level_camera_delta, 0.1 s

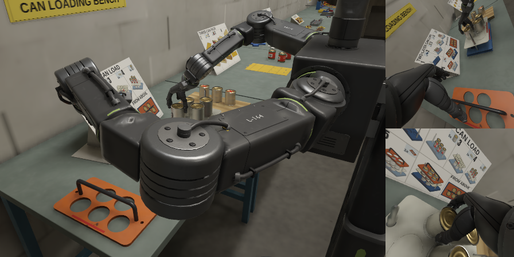R -60 449 974, 0 100 0, -77 0 64, 63, tips 13 1 105, 20 76 105, 5 77 106, -8 35 49, -19 34 44. L -213 346 586, 0 100 0, 21 0 -98, 81, tips 13 10 103, 18 -89 104, 3 -90 105, -11 -90 102, -24 -88 86. Base. Camera 587, 0 49 87, 100 1 0

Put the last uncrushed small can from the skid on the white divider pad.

R500499500500500500499t500500499i499500500m500501500r500498503l501499502 L500500500500500500500 B500500500
